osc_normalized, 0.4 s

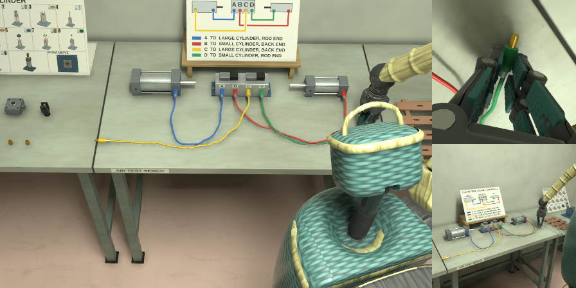R 595 -421 39, 0 0 -100, -98 -22 0, 14. Base. Camera -388 500 1476, 58 -20 -79, -32 -95 1

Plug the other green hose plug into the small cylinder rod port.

[-0.258, 0.426, 0.236, -0.003, -0.001, 0.718, 1.00, 0.000, 0.000, 0.000]
